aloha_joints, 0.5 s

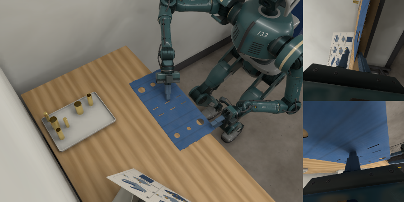R joints 93 35 -104 91 96 -39 -8, 563 -44 18, 32 55 -77, -88 48 -3, 0. L joints -10 19 -15 123 -37 -27 137, 493 200 8, 100 -6 1, 1 4 -100, 28. Torso joints 254. Base. Camera 1135 513 1099, -37 -44 -82, -80 60 4
[-0.177, 0.337, -0.270, 2.152, -0.644, -0.465, 2.398, 0.25, 1.625, 0.609, -1.808, 1.597, 1.669, -0.678, -0.131, 0.00, 0.254, 0.000, 0.000, 0.000]

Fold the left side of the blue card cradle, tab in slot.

[-0.160, 0.339, -0.274, 2.141, -0.632, -0.471, 2.392, 0.00, 1.612, 0.602, -1.817, 1.593, 1.677, -0.690, -0.135, 0.00, 0.253, 0.000, 0.000, 0.000]
